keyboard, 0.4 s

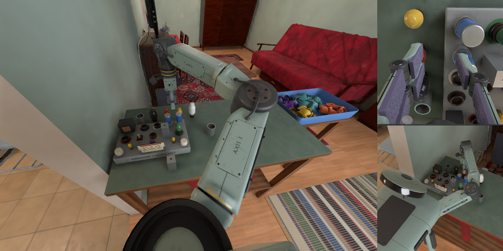R -83 375 532, 0 100 1, 19 1 -98, 42. Base. Camera 529, 0 71 70, 100 0 0

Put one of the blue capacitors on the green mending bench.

> a21 f5 s40
